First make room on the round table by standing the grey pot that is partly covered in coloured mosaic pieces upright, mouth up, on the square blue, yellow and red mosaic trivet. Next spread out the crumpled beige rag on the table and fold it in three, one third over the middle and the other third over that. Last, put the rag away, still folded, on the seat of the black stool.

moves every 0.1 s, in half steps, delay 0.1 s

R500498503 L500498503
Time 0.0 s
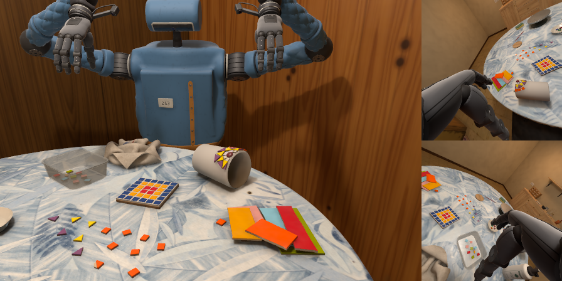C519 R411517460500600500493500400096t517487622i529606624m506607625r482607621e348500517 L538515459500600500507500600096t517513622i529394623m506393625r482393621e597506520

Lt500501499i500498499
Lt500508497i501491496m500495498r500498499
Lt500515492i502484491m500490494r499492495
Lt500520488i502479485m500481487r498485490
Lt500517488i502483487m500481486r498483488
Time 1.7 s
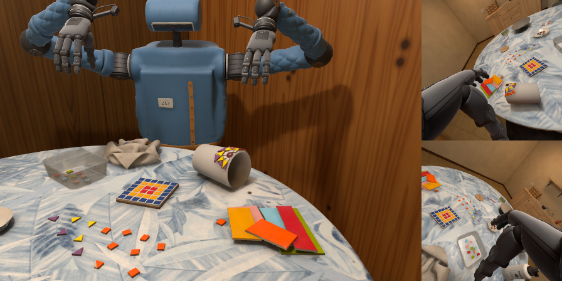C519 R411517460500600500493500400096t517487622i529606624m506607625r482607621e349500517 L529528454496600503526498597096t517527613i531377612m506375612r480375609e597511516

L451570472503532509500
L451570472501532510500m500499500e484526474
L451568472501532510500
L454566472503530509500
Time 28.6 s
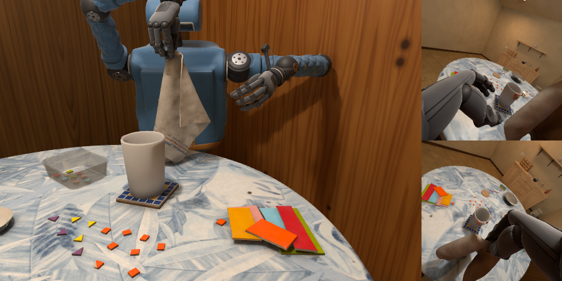C519 R473508464506599513457514411000t514535624i524550625m506551625r487548621e408473508 L520538461411545491490501600050t517486624i527420625m506420625r484420621e611523550

hold
hold
hold
hold
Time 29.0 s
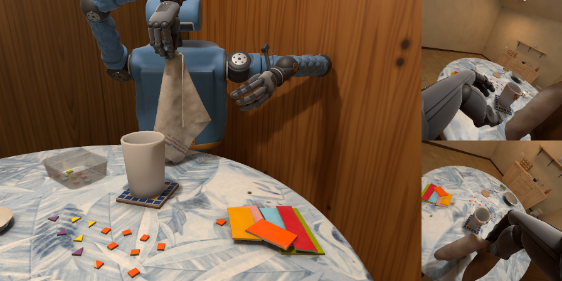C519 R473508464506599513457514411000t514535624i524550625m506551625r487548621e408473508 L520538461411545491490501600050t517486624i527420625m506420625r484420621e611523550

hold
hold
hold
hold
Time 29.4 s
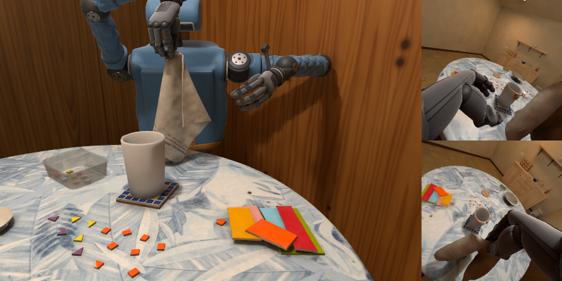C519 R473508464506599513457514411000t514535624i524550625m506551625r487548621e408473508 L520538461411545491490501600050t517486624i527420625m506420625r484420621e611523550

hold
hold
hold
hold
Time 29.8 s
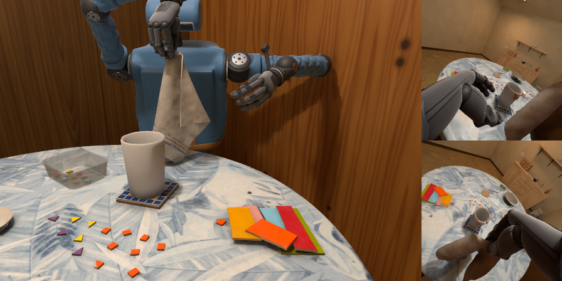C519 R473508464506599513457514411000t514535624i524550625m506551625r487548621e408473508 L520538461411545491490501600050t517486624i527420625m506420625r484420621e611523550

hold
hold
hold
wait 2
R497498503500492500500
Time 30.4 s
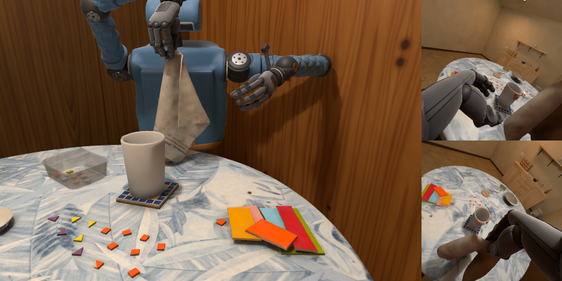C519 R473508464506599513457514411000t514535624i524550625m506551625r487548621e408473508 L520538461411545491490501600050t517486624i527420625m506420625r484420621e611523550

R499496501500484500500
R499496501499476499500
R499496501499468499500
R500496500500464500500
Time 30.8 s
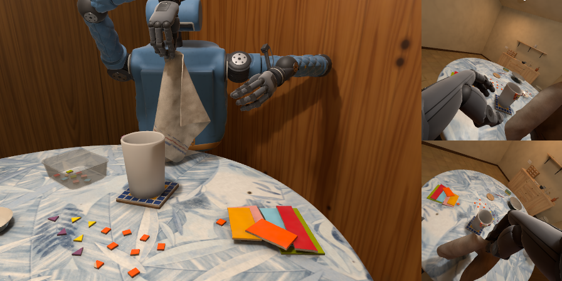C519 R473508464504599513470514405000t515535624i524550625m506551625r487548621e406473507 L521538461411545491490501600050t517486624i527420625m506420625r484420621e611523550

R500496500500464500500
R500498500500464500500
R499496499500464500500
R499496501500464500500
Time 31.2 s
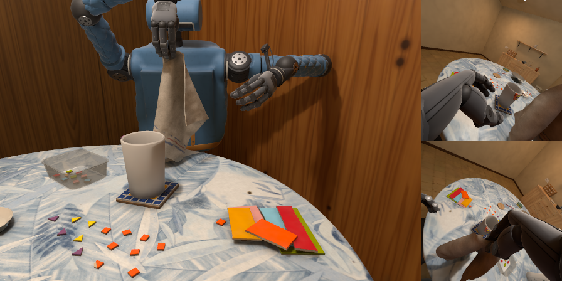C519 R473507463500599514497514401000t515535624i524550625m506551625r487548621e401476505 L521538461411545491490501600050t517486624i527420625m506420625r484420621e611523550

R499496501500464500500
R500496500500464497500
R500496500501464499500
R499496501500462500500
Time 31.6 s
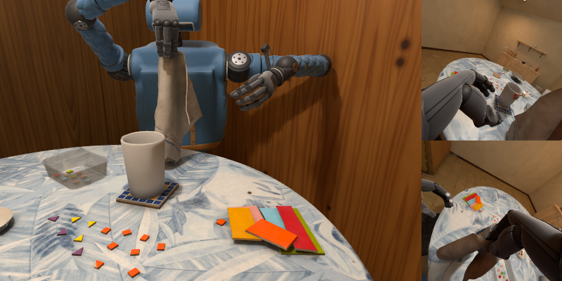C519 R473507463497599513525514404000t515535624i524550625m506551625r487548621e397479503 L520538461411545491490501600050t517486624i527420625m506420625r484420621e611523550

R499496501500464500500
R500496500500464500500
R500496500499464499500
R500496500499464499500
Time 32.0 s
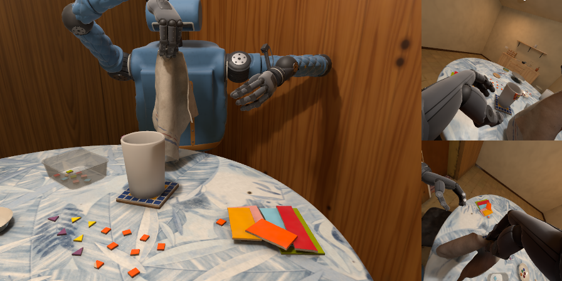C519 R473507462492599512551514415000t515535624i524550625m506551625r487548621e395483501 L520538461411545491490501600050t517486624i527420625m506420625r484420621e611523550

R499496501500464500500
R499496501500464500500
R499496501500466500500
R499498501501472499500
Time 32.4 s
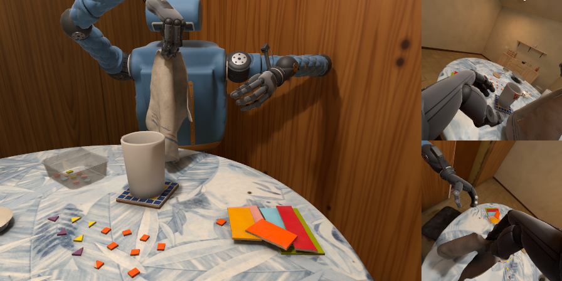C519 R474507462490599509572514432000t516536624i524550625m506551625r487548621e394486499 L520538461411545491490501600050t517486624i527420625m506420625r484420621e611523550

R499498501500480500500
R499498501500490500500
hold
R498496504
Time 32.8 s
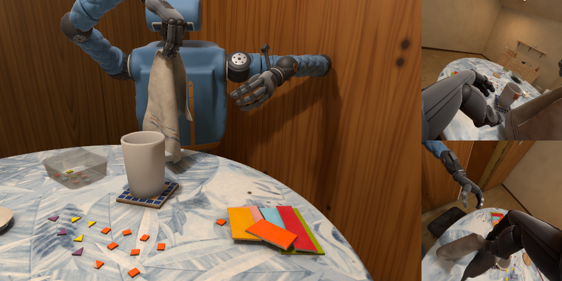C519 R474507461489599508580514442000t516536624i524550625m506551625r487548621e395489498 L520538461411545491490501600050t517486624i527420625m506420625r484420621e611523550

hold
hold
hold
hold
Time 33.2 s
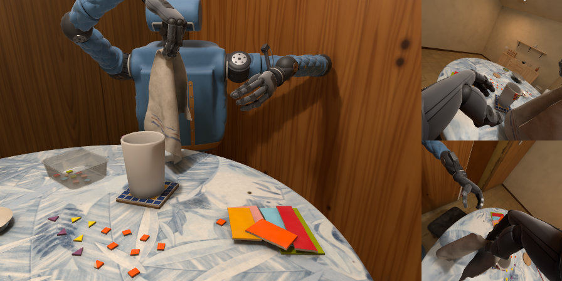C519 R474506461489599508580514442000t516536624i524550625m506551625r487548621e395489498 L521538461411545491490501600050t517486624i527420625m506420625r484420621e611523550

hold
hold
hold
hold
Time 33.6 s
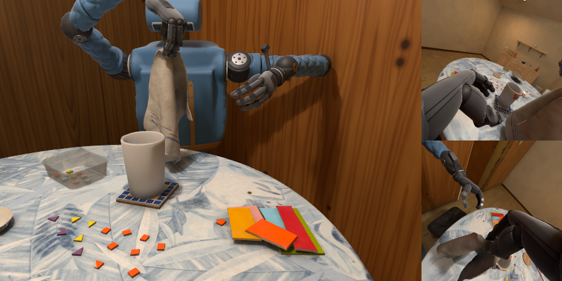C519 R474506461489599508580514442000t516536624i524550625m506551625r487548621e395489498 L520538461411545491490501600050t517486624i527420625m506420625r484420621e611523550

hold
hold
hold
hold
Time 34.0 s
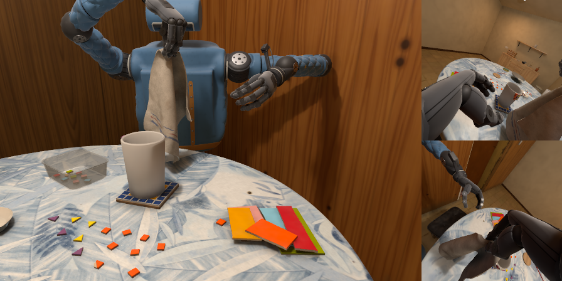C519 R474506461489599508580514442000t516536624i524550625m506551625r487548621e395489498 L520538461411545491490501600050t517486624i527420625m506420625r484420621e611523550

hold
hold
hold
hold
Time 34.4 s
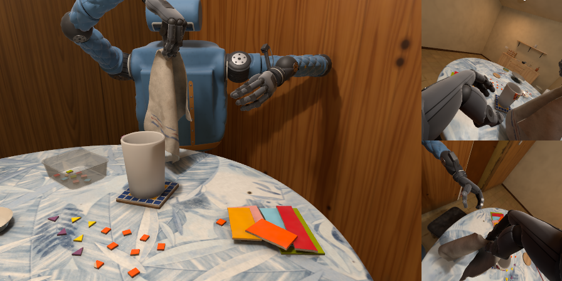C519 R474506461489599508580514442000t516536624i524550625m506551625r487548621e395489498 L520538461411545491490501600050t517486624i527420625m506420625r484420621e611523550

hold
hold
hold
hold
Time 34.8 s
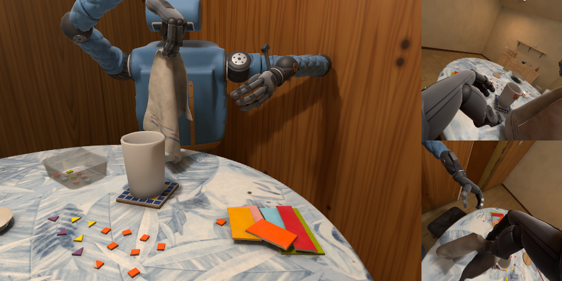C519 R474506461489599508580514442000t516536624i524550625m506551625r487548621e395489498 L520538461411545491490501600050t517486624i527420625m506420625r484420621e611523550

hold
hold
L490500501500506500500t500497500i500503500m500503500r500503500
L480502500500516500500i500502500m500501500r500505500
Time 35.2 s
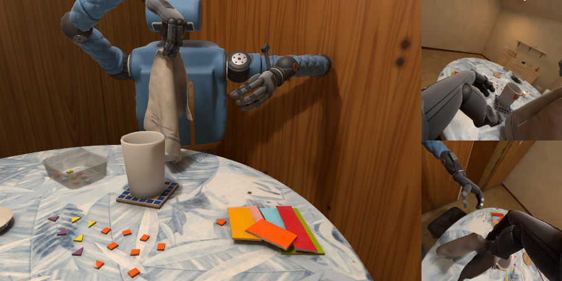C519 R474506461489599508580514442000t516536624i524550625m506551625r487548621e395489498 L520538461411545491491501600050t517486624i527420625m506420625r484420621e611523550

L472506497500526500500t501486498i499508499m500504499
L463508496500532500500t500497500i500503500m500503500
L459508498501536501500t500489498i499507499m500505499
L459508498501536501500t499504500i500499500m500501500
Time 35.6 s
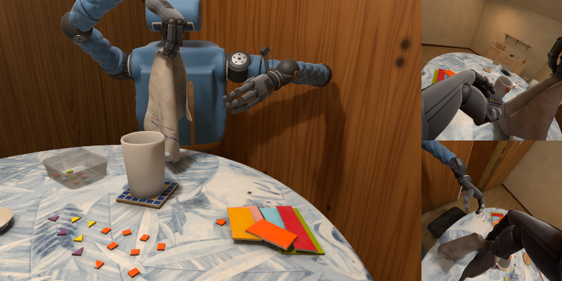C519 R474506461489599508580514442000t516536624i524550625m506551625r487548621e395489498 L514540460411545510512500599037t518478623i526426625m506424624r485424621e609532541

L458510496499536501500
L458508496499536501500m500499501
L458508496500536500500
L456510498500536500500
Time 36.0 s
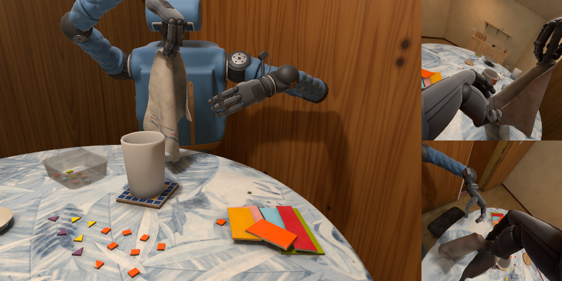C519 R474506461489599508580514442000t516536624i524550625m506551625r487548621e395489498 L505543460417543535539500592039t517481623i526425624m506425624r485424621e601545527

L456510498501536501500
L456510498501536501500e443522435
L456512506500530500500
L454516516499522499500
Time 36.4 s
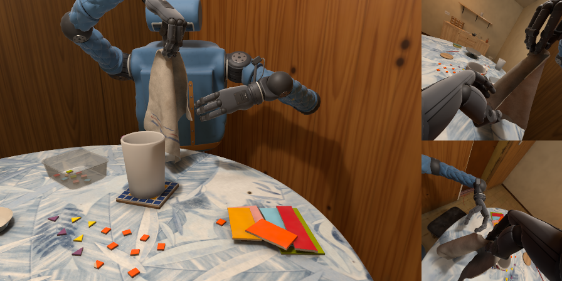C519 R474507461489599508580514442000t516536624i524550625m506551625r487548621e395489498 L496546460429542557563500578040t517481623i526425624m506425625r485424621e589552512

L457518525500512500500
L463518530500506500500
L467518532
L470516529
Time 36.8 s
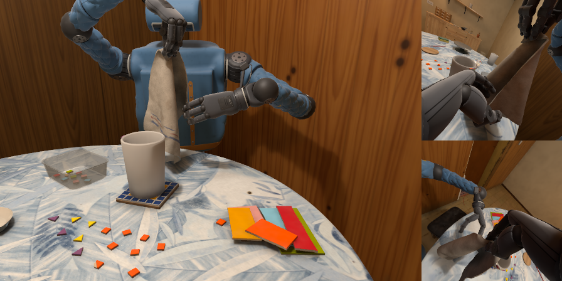C519 R474506461489599508580514442000t516536624i524550625m506551625r487548621e395488498 L488550466435542563570500572040t517481623i526425624m506425625r485424621e584556508

L481508518
hold
hold
Lt500497500i500502500m500503499r500503500
Lt500495500i500504500m500505499r500505500
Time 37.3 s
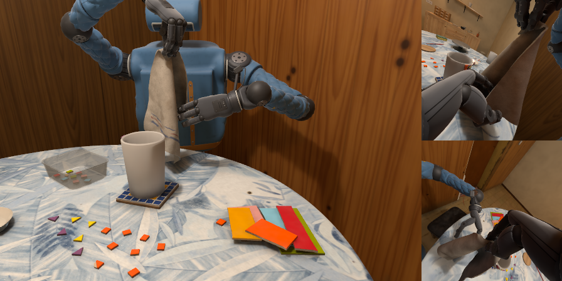C519 R474506461489599508580514442000t516536624i524550625m506551625r487548621e395489498 L484552468435542563570500572040t517481623i526425624m506425625r485424621e584557509

Li500504500m500505500
Lt500496500i500504500m500504500r500505500
Lt500497500i500504500m500504500r500505500
Lt500497500i500504500m500505500r500505500
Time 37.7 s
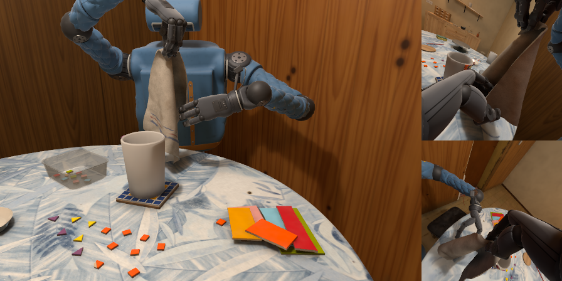C519 R474506461489599508580514442000t516536624i524550625m506551625r487548621e395489498 L485552468435542563569500572030t517476623i526429624m506430624r485430621e584557509

Lt500497500i500504500r500505500
Lt500497500i500504500m500504500r500505500
Lt500497500i500504500m500504500r500505500
Lt500497500i500504500m500504500r500505500
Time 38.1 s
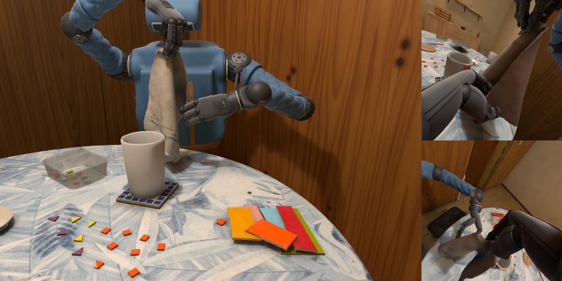C519 R474506461489599508580514442000t516536624i524550625m506551625r487548621e395489498 L485552468435542563569500572022t517473623i525434624m506435624r486436621e584557509

Lt500497500i500504500m500504500r500505500
Lt500496500i500504500m500505500r500505500
Lt500496500i500504500m500505500r500505500
Lt500496500i500504500m500505500r500505500
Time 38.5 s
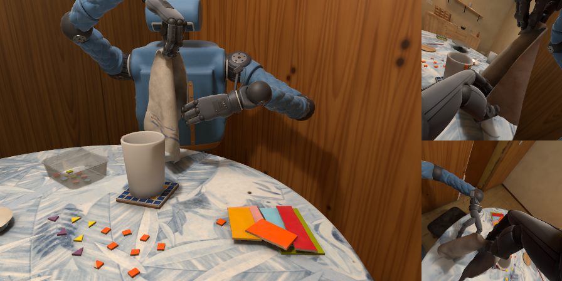C519 R474506461489599508580514442000t516536624i524550625m506551625r487548621e395489498 L485552468435542563569500572013t517470623i525439624m506440624r486442621e584557509

Lt500496500i500504500m500505500r500505500
Lt500496500i500505500m500505500
Lt500496500i500505500m500505500r500504500
Lt500496500i500505500m500505500r500505500
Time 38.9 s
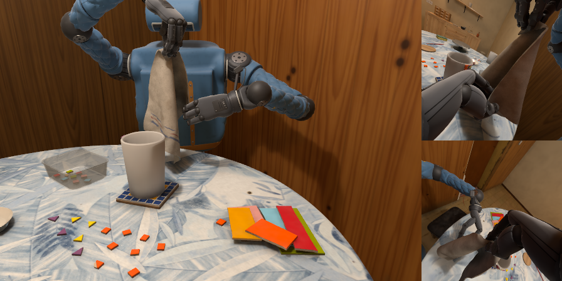C519 R474506461489599508580514442000t516536624i524550625m506551625r487548621e395489498 L485552468435542563569500572003t517465623i524444625m506447625r487448621e584557509

Lt500496500i500505500m500505500
Lt500494500i499506499
Lt500494500
Lt502484495i499510497m500506497
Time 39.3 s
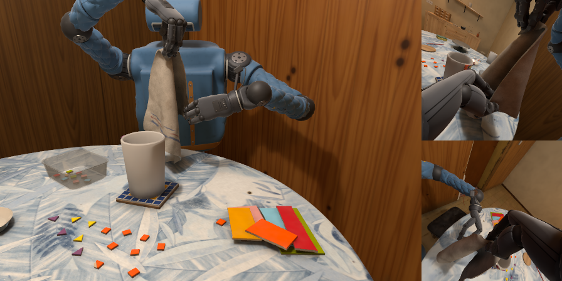C519 R474506461489599508580514442000t516536624i524550625m506551625r487548621e395489498 L485552468435542563569500572000t517465625i524448625m506450626r487452621e584557509

Lt504470487i499518492m500511494
Lt505461480i498524488m500514492
hold
hold
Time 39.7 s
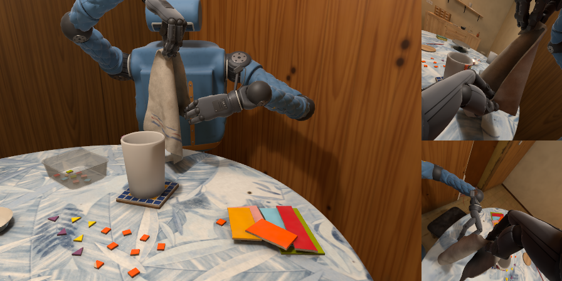C519 R474506461489599508580514442000t516536624i524550625m506551625r487548621e395489498 L485552468435542563569500572000t516463625i524449625m506451626r487453621e584557509

hold
hold
hold
hold
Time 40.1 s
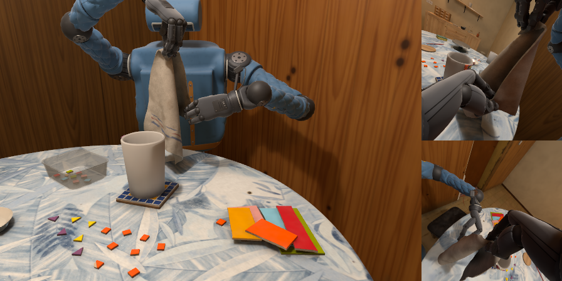C519 R474506461489599508580514442000t516536624i524550625m506551625r487548621e395489498 L485552468435542563569500572000t516463624i524449625m506451626r487453621e584557509

hold
hold
hold
hold
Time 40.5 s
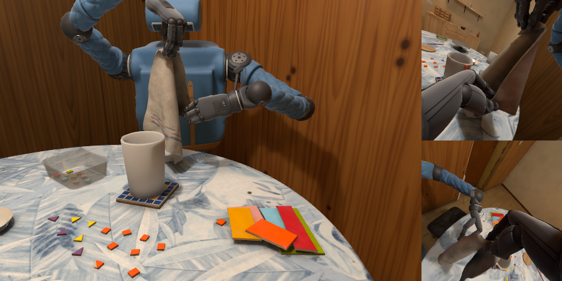C519 R474506461489599508580514442000t516536624i524550625m506551625r487548621e395489498 L485552468435542563569500572000t516463624i524449625m506451626r487453621e584557509

hold
R498498504 L501496504
R498500510501504501500 L507490510500496494500
R498502516503508503500 L512482519500492486500
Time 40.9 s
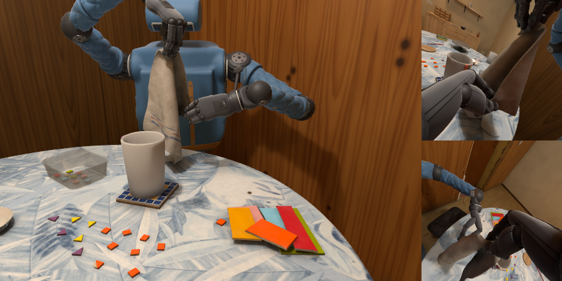C519 R474507462489599508580514441000t516536624i524550625m506551625r487548621e395489498 L485552469435543563569500572000t516463624i524449625m506451626r487453621e584557509

R498502524504514502500 L522472526499490479500
R498504532506518503500 L528466532501488472500
R498504535507520504500e497486508 L530462535501486469500
R498506535507520504500 L532460539501486469500
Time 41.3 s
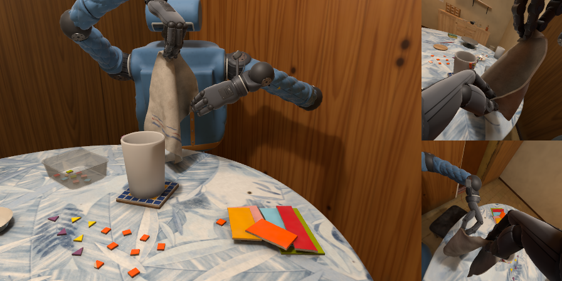C519 R474508467488598513572518433000t516536624i524550625m506551625r487548621e394487499 L490546474438554557561488578000t516463624i524449625m506450626r487453621e590549512

R498506535507520504500 L532460539501486469500
R496506534507522504500 L532462536501486469500
R496504534507522504500 L532462536501486469500
R498506535507520504500 L530462537502486468500
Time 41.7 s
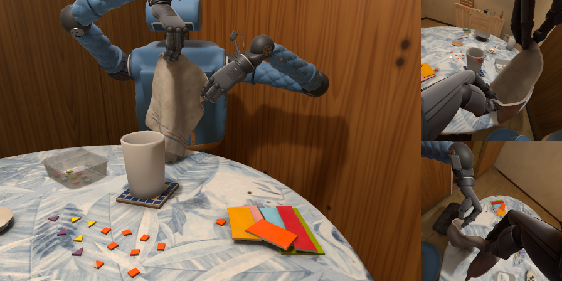C519 R474510475487597521560524423000t516536624i524550625m506551625r487548621e393484501 L498539482446567551547474584000t516462624i524449625m506450626r487453621e596537515

R498506535507520504500 L530462537502486468500
R498504535507520504500 L530462537501488469500i498522489
R498504535507520504500 L530460537501488469500
R498506535507522504500 L527462537502486468500
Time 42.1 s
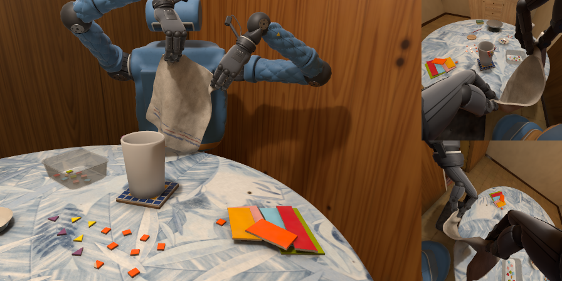C519 R474511482488595528546530417000t515536624i524550625m506551625r487548621e394481502 L506531489459579546530464588000t516462624i524449625m506450626r487453621e597527514

R498506535507522504500 L527462537502486468500
R496506534507520504500 L529462536502488468500e486452486
R496506534507520504500 L529462536501488469500e489440497
R498506535506520503500 L527462537501488469500e490432504
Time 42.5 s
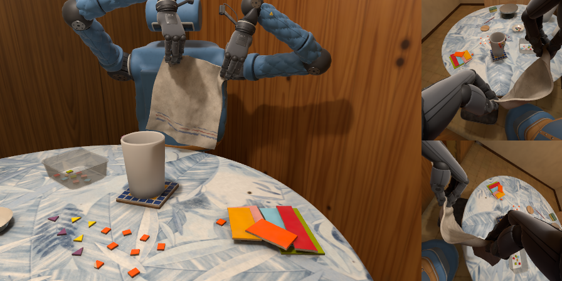C519 R473513490490593535531536412000t515536624i524550625m506551625r487548621e395479504 L514524497474587543511459590000t516462624i524449625m506450626r487453621e594517511

R498506535506520503500 L529464536502486468500e490430513
R498504532507520504500 L528466535502486470500e490436515
R498504527506516503500 L521472527502490476500e491446517
R497502520504512502500 L514480520500494483500e495462515
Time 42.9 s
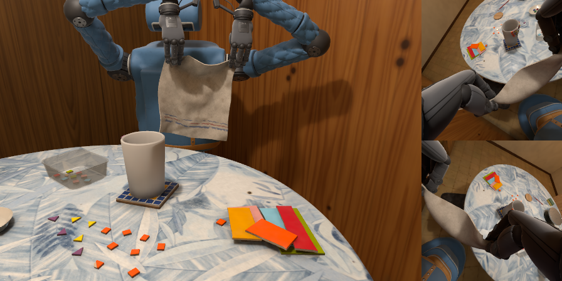C519 R474515497493591540517541410000t515536624i524550625m506551625r487548621e395477505 L521517504489590541491458590000t515462624i524449625m506450626r487453621e592502515

L505488511500498492500e497480508
Le497492503
R499498501 L499496501501500499500
hold
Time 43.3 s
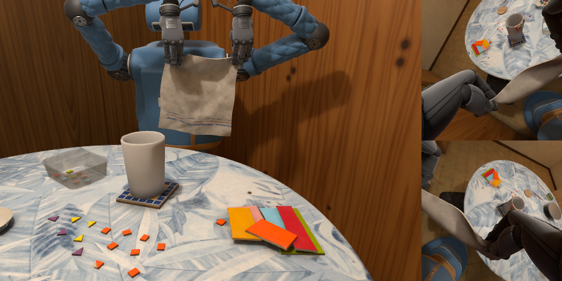C519 R473515498494591542513542410000t515536624i524550625m506551625r487548621e396476506 L523515506494591542487458590000t515462624i524449625m506450626r487453621e592496517

hold
hold
hold
hold
